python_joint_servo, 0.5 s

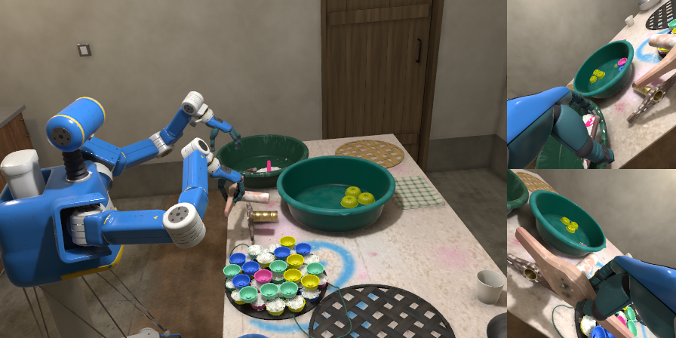R joints 85 52 -56 114 65 -103 87, 552 -78 205, 0 2 -100, 97 -24 -1, 15, tips 18 25 125, 22 55 126, 5 54 125. L joints 60 56 -14 106 64 -105 31, 582 235 261, 1 1 -100, -98 18 0, 80, tips 15 1 124, 21 -93 126, 4 -95 125. Torso joints 536. Base. Camera 383 -1433 1007, 16 88 -45, 97 -22 -8
right.servo_j([1.485, 0.904, -0.980, 1.986, 1.127, -1.792, 1.524])
right.gripper.move(0.015)
right.move_thumb(0.018, 0.025, 0.125)
right.move_index(0.022, 0.055, 0.126)
right.move_middle(0.005, 0.054, 0.125)
left.servo_j([1.046, 0.976, -0.250, 1.855, 1.109, -1.827, 0.541])
left.gripper.move(0.080)
left.move_thumb(0.015, 0.001, 0.124)
left.move_index(0.021, -0.093, 0.126)
left.move_middle(0.004, -0.095, 0.125)
torso.move(0.536)
base.move(0.000, 0.000, 0.000)

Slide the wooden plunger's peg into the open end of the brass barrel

right.servo_j([1.451, 0.808, -0.996, 2.131, 1.094, -1.784, 1.652])
right.gripper.move(0.000)
right.move_thumb(0.022, 0.061, 0.110)
right.move_index(0.019, 0.033, 0.115)
right.move_middle(0.005, 0.043, 0.119)
left.servo_j([1.060, 0.907, -0.324, 1.767, 1.221, -1.652, 0.237])
left.gripper.move(0.055)
left.move_thumb(0.015, -0.008, 0.125)
left.move_index(0.021, -0.088, 0.126)
left.move_middle(0.004, -0.090, 0.125)
